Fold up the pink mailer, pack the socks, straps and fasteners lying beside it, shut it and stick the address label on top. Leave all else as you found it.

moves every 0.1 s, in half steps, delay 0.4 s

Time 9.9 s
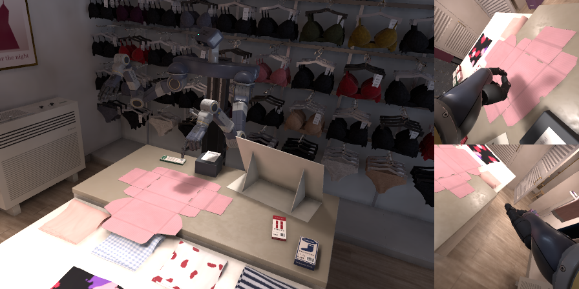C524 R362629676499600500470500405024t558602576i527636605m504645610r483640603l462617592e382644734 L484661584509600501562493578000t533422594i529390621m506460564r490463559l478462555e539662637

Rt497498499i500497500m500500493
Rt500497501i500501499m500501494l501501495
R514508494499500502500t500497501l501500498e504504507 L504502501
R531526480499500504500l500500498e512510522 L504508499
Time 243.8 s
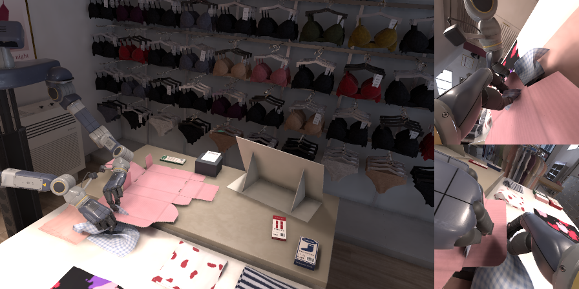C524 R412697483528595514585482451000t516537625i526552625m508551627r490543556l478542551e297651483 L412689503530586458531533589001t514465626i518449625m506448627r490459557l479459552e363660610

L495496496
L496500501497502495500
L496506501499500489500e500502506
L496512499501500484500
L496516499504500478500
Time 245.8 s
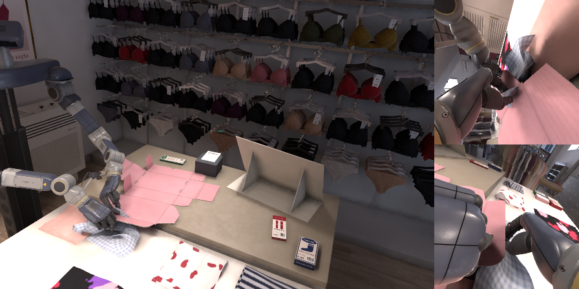C524 R412697484528595514585482451000t516537625i526552625m508551627r490543556l478542551e297651483 L413694504551578463537519591000t514463625i518447626m506448627r490457556l478458551e361663613

R503492505t501478500i499522499m500518499l500499503
Rt501467499i498526499m500518500
Rt503466497i498526498m500520500r500500501l500500501
R500496506t504473496i500512500
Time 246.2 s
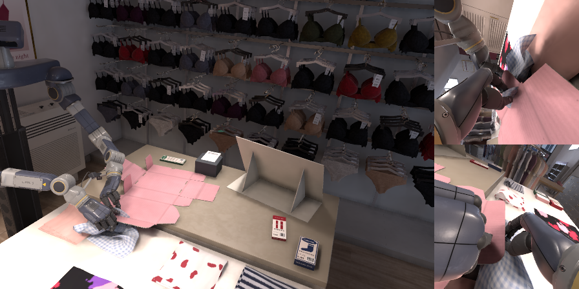C524 R412697484528595515586483451005t514537624i525556625m506557625r490541564l479539557e297650483 L413694504551578463537519591000t514463625i518447626m506448627r490457556l478458551e361663613

Rt504484497i501503501m500508500
Ri501497501
Rt506500501i500498501
Rt502505502i500497500m500498500
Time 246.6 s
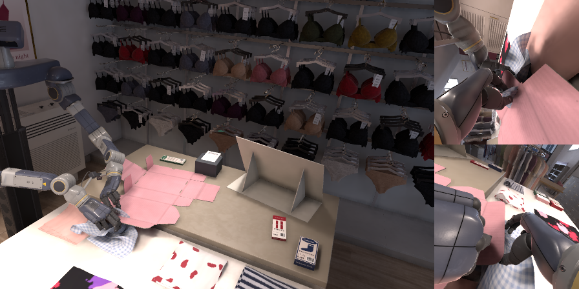C524 R412696484528595515586483452067t513502623i523587624m507581625r490540566l478539559e297650483 L413694504551578463537519591000t514463625i518447626m506448627r490457556l478458551e361663613

Rt501521504i499492500m500493499r500500498l500500498
Rt501532502i499487499m499487498r500500497l501500497
Rt502533500i499487499m499487498r500500497
Rt504524499r500500497l501501497
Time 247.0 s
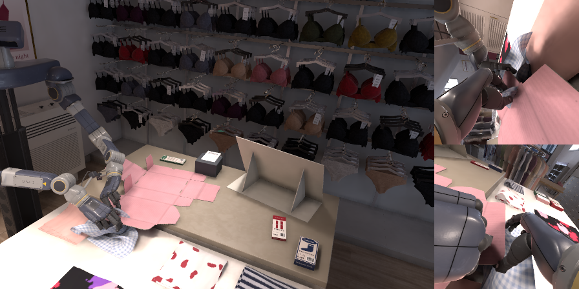C524 R412696484528595515586482452078t516493621i524586625m507586625r490540566l478539560e297650483 L413694504551578463537519591000t514463625i518447626m506448627r490457556l478458551e361663613

Rt503491500i501512501m501512502r500500502l500500502
Rt503481501r500500502l500500502
Rt504480501
Rt506486500r500500502l500500502
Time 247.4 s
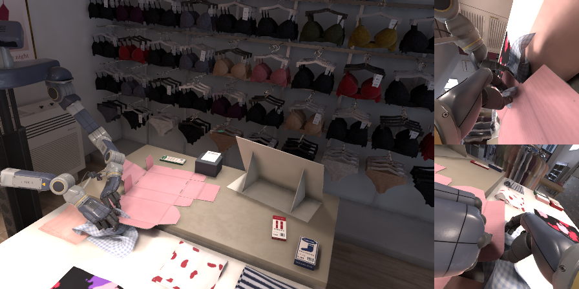C524 R412696484528595515586482452042t512517624i523574625m506573623r490540563l479539557e297650482 L414694504551578463537519591000t514463625i518447626m506448627r490457556l478458551e361662612

Rt507490500
Rr500500501l500500501
Rt507498500
Rt507501500
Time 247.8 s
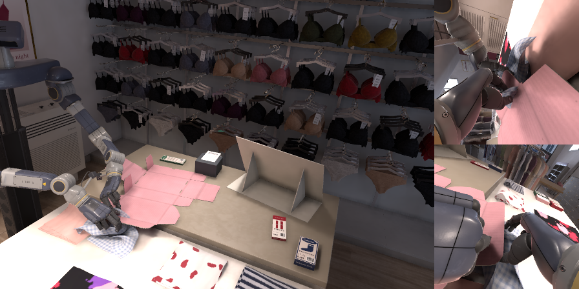C524 R412696484528595515586482452063t512507624i524585626m507585625r490540565l479539558e297650482 L413694504551578463537519591000t514463625i518447626m506448627r490457556l478458551e361663613

Rt507502500
Rt506503500
Rt506503500
Rt506503500
Rt506503500
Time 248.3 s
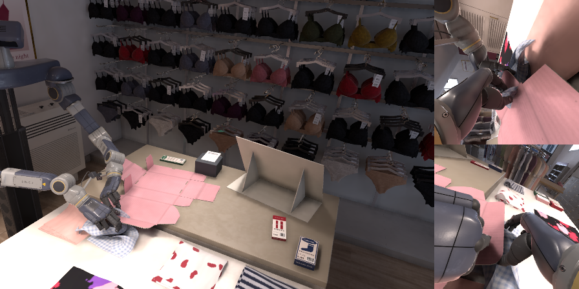C524 R412696484528595515586482452069t514502624i524585626m507585625r490540566l479539560e297650482 L413694504551578463537519591000t514463625i518447626m506448627r490457556l478458551e361663613

Rt506503500 L499508498
Rt506503500 L499510496
L500510494
Rt505501501 L498512493
L498512493
Rt505499501 L498512493
hold
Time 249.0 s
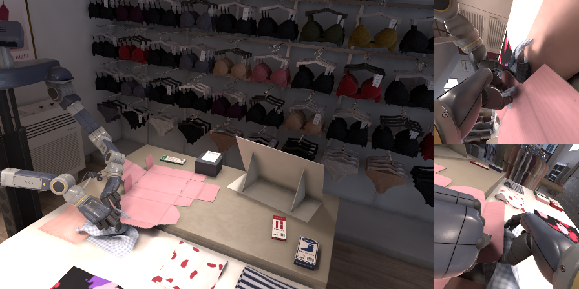C524 R412696483528595515586482452062t515508624i524585626m507585625r490540566l479539560e297650482 L414695504551578463537519591000t514463625i518447626m506448627r490457556l478458551e361662612

hold
Rt507498500 L495510496
hold
hold
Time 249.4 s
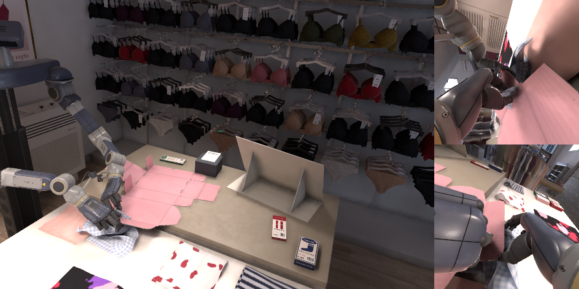C524 R412696483528595514586482452061t514510625i524585626m507585625r490540566l479539560e297650482 L415695503551578463537519591000t514463625i518447626m506448627r490457556l478458551e361662611

Rt507498500
L494512498
Rt508498500 L494516498
L496520501
L498524506
L498526506
hold
Rt508501500
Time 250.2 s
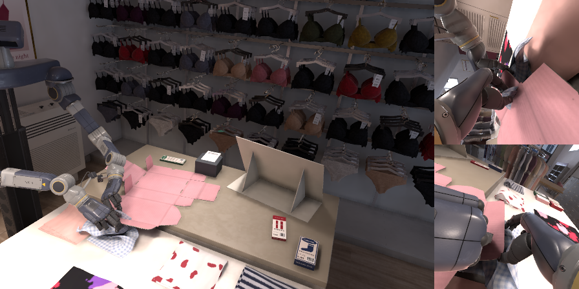C524 R412696483528595514586482452062t514508625i524585626m507585625r490540566l479539560e297650482 L415696502551578463537519591000t514463625i518447626m506448627r490457556l478458551e361662611

hold
hold
Rt508502500 L499512504505502506500
R504494507 L499504504505502512500
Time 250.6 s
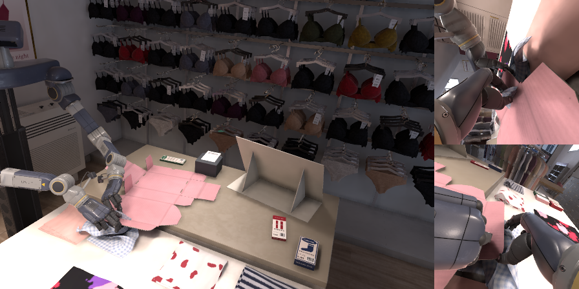C524 R412696483528595514586482452064t515506624i524585626m507586625r490540566l479539560e297650482 L415696503551577462537520591000t514463625i518447626m506448627r490457556l478458551e361662611

R504484501 L498498506504500514500
R501474496t504502500 L496492505505500512500
R495466488t500507500i500498500m500497500r500500499l500500499 L498488506505500512500
R491460483t499513500i500495500m499495500r500500497l501500497 L499484504504500514500
R489450476t500521498i499490499m499490498
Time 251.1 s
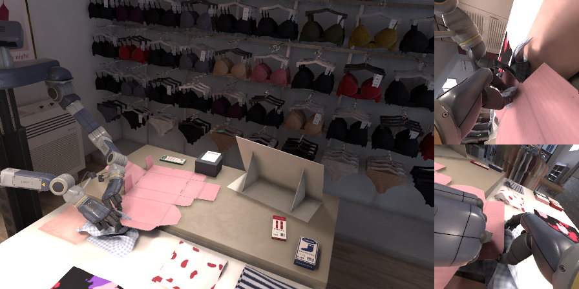C524 R412696483528595514586482452064t515506624i524585626m507586625r490540566l479539560e297650482 L415696503548580463537520591000t514463625i518447626m506448627r490457556l478458551e362661610

R488446471t501521497i499488499m500489498r500500497l501501497 L499496504
R485446468t501520496i499487498m500488498r500500497l501500497e494472477
R485448468t499492502i501500501m500500502r500500503l500500503e492472479
R486456471m500503502r500500502e495478484
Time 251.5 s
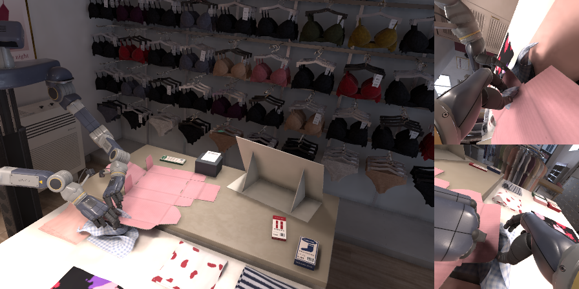C524 R411692481528595515586482452060t516509624i524584626m507584625r490540566l478539559e296648480 L415694503542584465535520591000t514463625i518447626m506448627r490457556l478458551e364658609

R488466478i501505501r500500502l500500503e497484489
R493480488i500501500r500500502l500500501
Rt500499500 L499498502
Rr500500501
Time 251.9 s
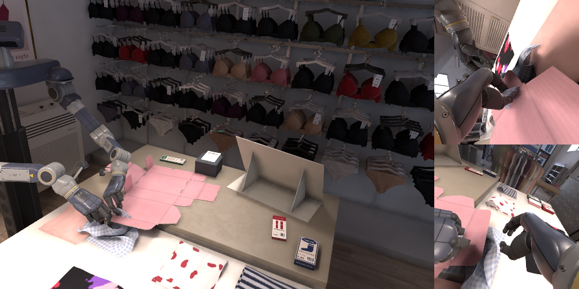C524 R409679473528595514586482452024t516532622i523570624m506571624r490540562l479539556e293643476 L415693503540585466535520592000t514463625i518447626m506448627r490457556l478458551e365658608

hold
hold
hold
hold
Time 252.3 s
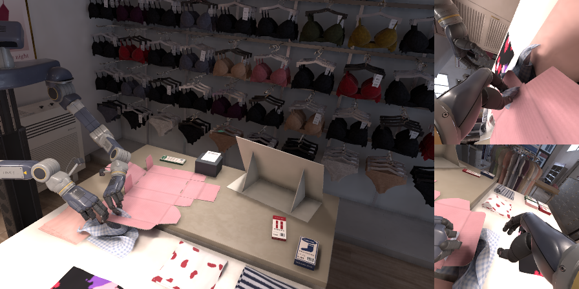C524 R407674470528595515586482452042t515519624i524575625m506575625r490540566l479539559e292641474 L415693503540585466535520592000t514463625i518447626m506448627r490457556l478458551e365658608

R499498504
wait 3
Lt504470487i502515494m498514492r500500501l500500501
L498496501t503487494i503504497m500501496r500501502l500500503
Lt501508499i503486501m499485501r500501505l501502507
Lt499515499i501482499m498483500r500502505l500502504
Lt499518501i501483500m498483500l500501502
Lt500510500i501492499m499492499r500500502l500500502
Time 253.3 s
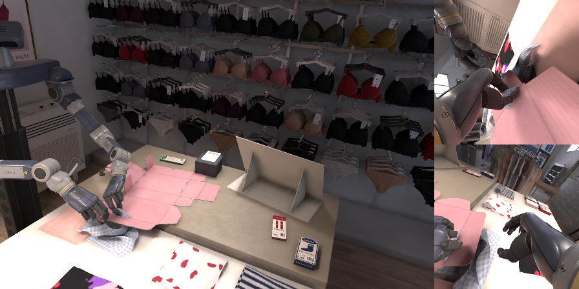C524 R407674470528595515586482452041t515519624i524575625m506575625r490540566l479539559e293641474 L415693503540585466535520592001t515463625i520447626m508448626r490457556l478458551e365658608

Lt500503500r500500502
Lr500500502
Lm500501500r500500502l501500501
L499498502r500500502
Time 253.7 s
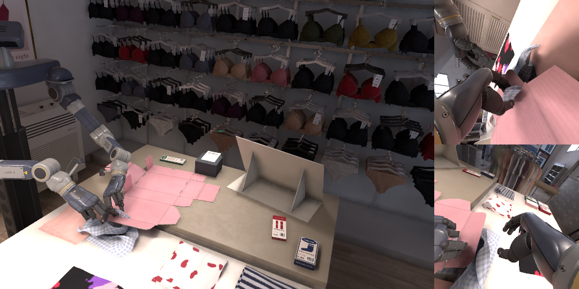C524 R407674470528595515586482452041t515519624i524575625m506575625r490540566l479539559e293641474 L415693503540585466535521592029t515475624i523430625m507431626r490459562l478460556e365658608

L496488505i500501500l500500501
L488470511r500501501
L481456521499494502500r500501501
L479448535500482508500
L482448545498466514500t500501500i500499500m500499500
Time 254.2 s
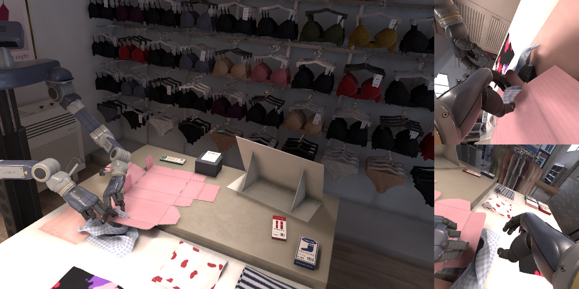C524 R407674470528595515586482452041t515519624i524575625m506575625r490540566l479539559e292641474 L415693503540585466535521592035t515478624i524428625m506429625r490459565l479460559e365657608

L487456548499454518500
R498498508496492501500 L490462547498448520500
R497498518488480498500 L493462544498444520500
R496496526480466498500t500501500i500499500m500499500 L495462544499444523500i500499500m500499500
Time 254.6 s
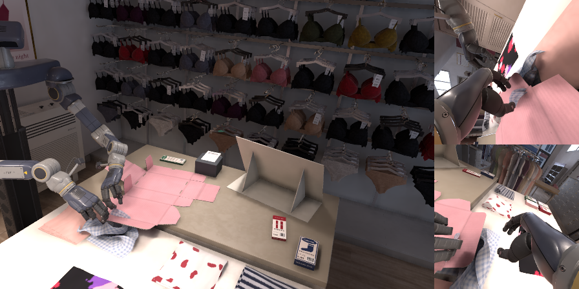C524 R407675470528595515586482452041t515519624i524575625m506575625r490540566l479539559e292641474 L412684507539586468528522593034t515478624i524429625m506429625r490460566l478460559e364660613

R495496532473458498500 L493462544499444523500
R495494536470454495500t500503500i500498500 L494470546498444520500
R495494538470452495500t500508499i500496499m500497499r500500498l500500498e498488493 L499482550498446520500e498498491
R495494538471452498500t500503500i500499500m500499500r500501500l501500500 L505490552499446523500
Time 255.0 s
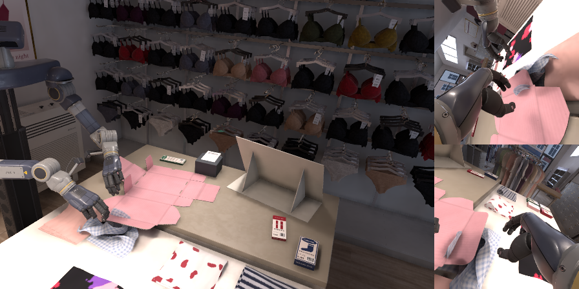C524 R407674471527595513588481456041t515519624i524575625m506575625r490540566l479539559e292641474 L410677516537590479494525597036t515479624i524428625m506428625r490460566l478460559e360665618

R497496539471452498500t500499500r500500501l500500501 L510496555499444523500
R496498541471452498500i500500501m500500501r500500501l500500501 L512502556499444523500
R496496541471452498500t500498500i500499500 L512506556499446523500
R496496541470452497500t500503500m500499500 L512508556500446521500
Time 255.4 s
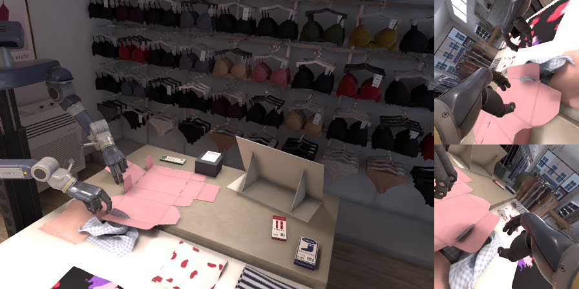C524 R407674478527596501596473496036t515522624i524573625m506573625r490540566l479539559e291640472 L409670528527596492447522582037t515479624i524427625m506427625r490460566l478460559e358666616

R495496538470452497500t500501500 L510512555500446521500
R493496536471450498500t500502500i500498500m500498500 L510520549499458516500
R493498536471450498500t500499500i500499500m500499500e518488503 L508534536500480508500
R493498536471452498500t500503500i500499500m500499500e520486504 L504534522501494502500
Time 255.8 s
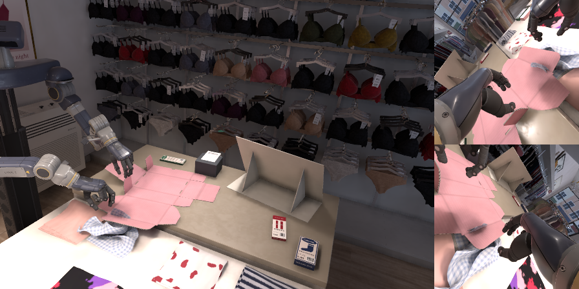C524 R406673486531595491590474536036t515521624i524572626m506573626r490540566l479539560e292638472 L411670540512599498415511552037t515479624i524427625m506427625r490460566l478460559e357666614

R493498536470452497500t499500500m500499500e519488506 L501518511
R497506537476460497500t499500500e524492509
R508522536484472499500t500499500 L498500499500500500500
R518534531490484499500
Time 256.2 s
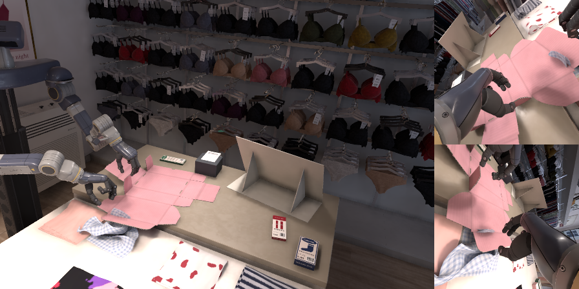C524 R406672493538591482569485571033t515523624i524570625m506571625r490540566l479539560e295637473 L413675550500600499403501525037t515479624i524427625m506427625r490460566l478460559e356667614

R521536527
R515526519
R503512509
hold
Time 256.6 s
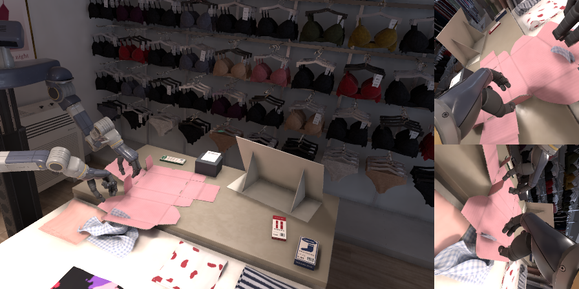C524 R407674501546586479545498589032t515524624i524570625m506570625r490540566l479539560e299635475 L413677551500600500403500524037t515479624i524427625m506427625r490460566l478460559e355668615

R498498501
hold
R500504500i500499500 L498506501
R502512499 L498520501
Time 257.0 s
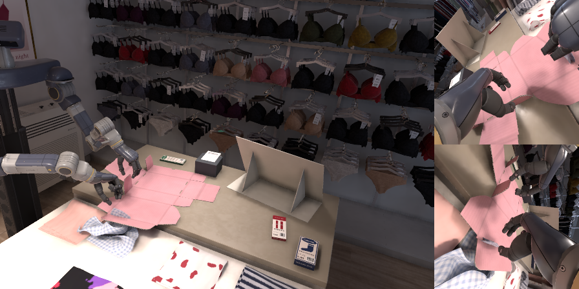C524 R410680505546586478543500590032t515524624i524570625m506570625r490540566l479539560e303637478 L413677551500600500403500524037t515479624i524427625m506427625r490460566l478460559e355668615

R505518497t500501500m500499500 L495530503i500501500m500501500
R506522495 L495532503
R506524495 L495532503t500497500m500502500
R507524496 L494530505t501493499i500502500m500503499r500500498l501500498
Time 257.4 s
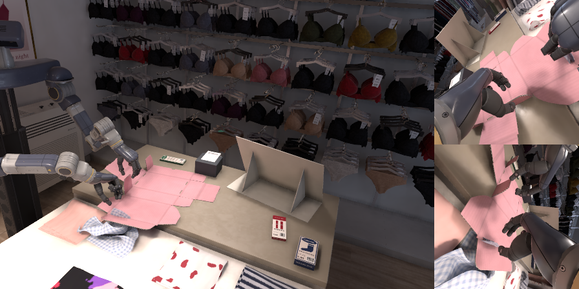C524 R410680505547586478543500590032t515524624i524570625m506570625r490540566l479539560e303638478 L413678551500600500403500524037t515479624i524427625m506427625r490460566l478460559e354668615

R507524498 L494522505t500499500i500501500m500501500r499500500l501501500
R505522497500502500500 Lt500502500m500499500r500500501
R502516499 Lr500500501
R500508500
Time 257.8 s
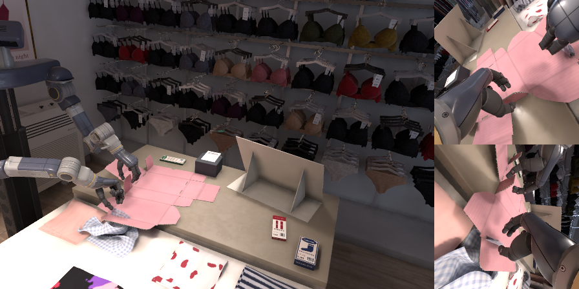C524 R412685503546586478543500590030t515524624i524569625m506569625r490540566l479539560e304640480 L412685551500600500403500524035t515478624i524428625m506428625r490460566l478460559e351671617

hold
hold
Rt500504500i500496500m500496500 Lt500496500i500503500m500504500
Ri500495500m500495500 Lt500495500i500504500m500505500
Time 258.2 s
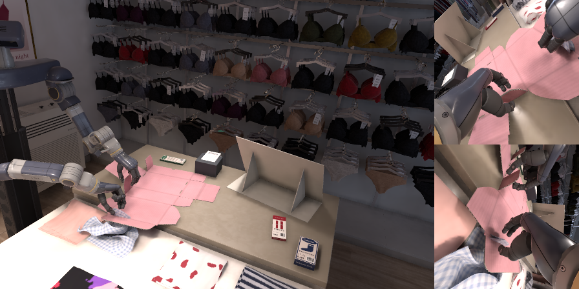C524 R414690503546586478544499590030t515524624i524569625m506569625r490540566l479539560e305642482 L412688552500600500403500524034t515477624i524429625m506428625r490460566l479461559e349672618

Rt500504500i500495500m500495500 Li500504500m500505500
Rt500504500i500495500m500495500 Lt500496500i500504500m500505500
Rt500504500i500495500m500495500 Lt500497500i500504500m500505500
Rt500504500i500495500m500495500 Lt500497500i500504500m500505500
Rt500504500i500495500m500495500 Lt500496500i500504500m500505500
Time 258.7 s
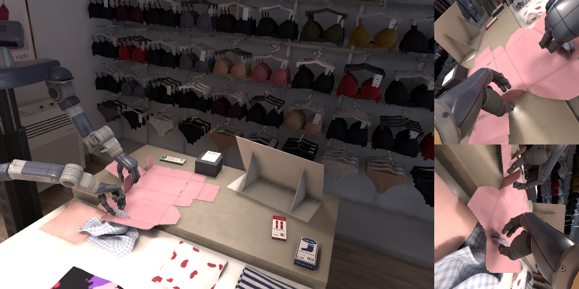C524 R414691503546586478544499590024t515527624i524566625m506566625r490540566l479539560e305642483 L412688552500600500403500524029t515475624i524431625m506431625r490460566l479461559e349672618

Rt500504500i500495500m500495500 Li500504500m500505500
Rt500504500i500494500m500494500 Lt500496500i500504500m500505500
R498498501t500504500i500494500m500494500 Lt500496500i500504500m500505500
Rt500504500i500494500m500494500 Lt500496500i500505500m500505500
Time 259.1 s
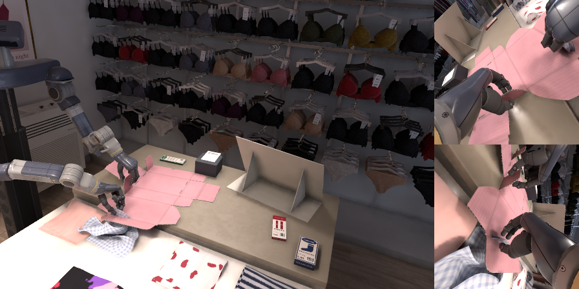C524 R414691503546586478544500590013t515532624i524560626m506560626r490540566l479539560e305642483 L412688552500600500403500524019t515471624i524436625m506438625r490460566l479461559e349672618

Rt500506500i500494499m500493499 Lt500496500i500505500m500505500
Rt500507499i500495498m500497498 Lt500496500i500505500m500504500
Rt500510497i499496498m499493496 Lt500496500i500505500m500501500
Rt502522492i497490496m499487493r500500497l500500498 Lt501491497i499504498m499505497r500500499l500499499
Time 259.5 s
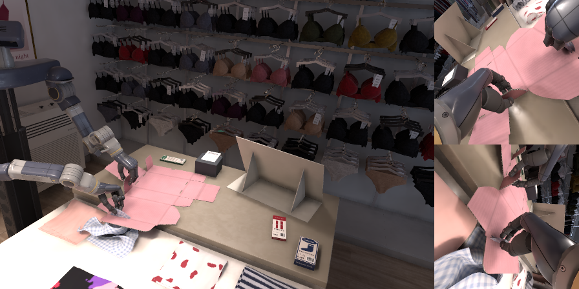C524 R414691503546586478544500590004t515536624i524554626m506554626r490540566l479539560e305642483 L412688552500600500403500524010t515467624i524441625m506443625r490460566l479461559e349672618

Rt504532486i495485494m498482491l501500497 Lt502480492i498508496m499510494r500500497l500500498
Rt504534484i494484493m497481490r500500497 Lt503472486i497511494m499514491l501500497
Rr500500497l501501497 L499496504r500500497l501500497
Rr500500497 L499492504496500501500i497512495m499515492r500500497
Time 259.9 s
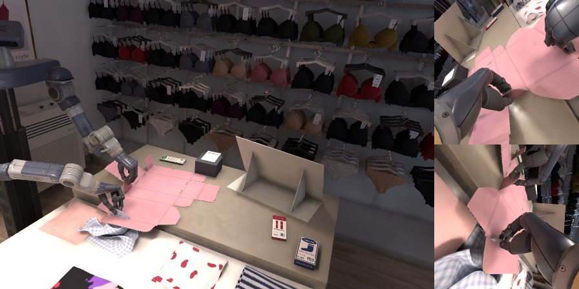C524 R414690503546586478543500590001t515535626i525550625m506553627r490540566l479539560e305642483 L412688552500600500403500524001t515463625i524447626m507447626r490460566l479461559e349672618

Rr500500497l500500498 L500488506493500502500m502515492r500500497l500500498
Rr500500497l500500498 L499488504495500503500r500500497l500500498
Rl500500498 L499492502498500501500
Rr500501498l500501498 Lr500499497l500499498
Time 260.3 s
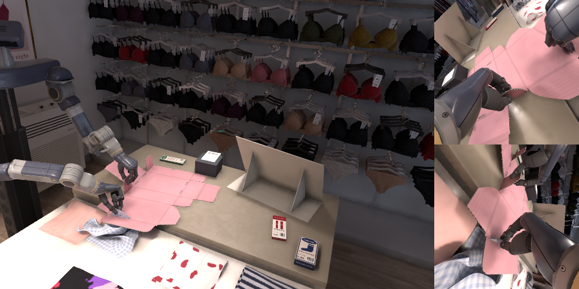C524 R414690503546586478543499590000t514536625i522549625m507552627r490540562l479540556e305642483 L412688552500600500403500525000t515461624i524448624m503448625r490460563l479461556e349672618

Rl500501498
Rr499501498
Rr499501499l500501499 L497496503498500499500i496512494r500499499l500499499
L498494506494500500500
